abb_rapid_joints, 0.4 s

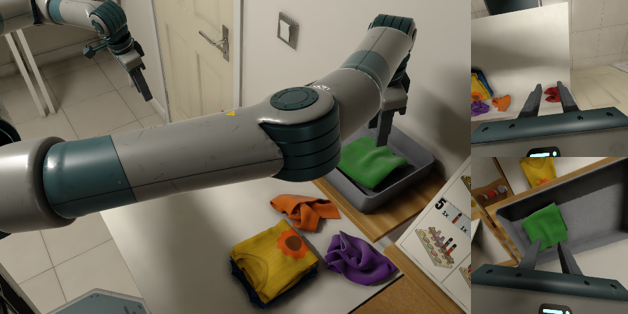R joints 104 32 -110 62 -80 74 -124, 813 -315 477, 20 -2 -98, 46 88 8, 44. L joints 54 56 -61 135 63 -98 70, 484 273 343, 21 0 -98, 0 100 0, 40. Torso joints 943. Base. Camera 176 -716 1115, 37 58 -73, 84 -54 0
T_ROB_R: MoveAbsJ [103.7,31.7,-110.2,61.9,-80.0,74.4,-123.6], vmax, fine, tool0;
T_ROB_R: g_MoveTo 44.2;
T_ROB_L: MoveAbsJ [54.0,56.0,-60.9,134.6,63.2,-97.8,69.9], vmax, fine, tool0;
T_ROB_L: g_MoveTo 40.4;
Set_torso [943.1];
Set_base [0.0,0.0,0.0];

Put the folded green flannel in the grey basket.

T_ROB_R: MoveAbsJ [105.5,33.7,-110.9,66.3,-78.7,76.5,-102.3], vmax, fine, tool0;
Set_base [-0.2,0.2,0.0];
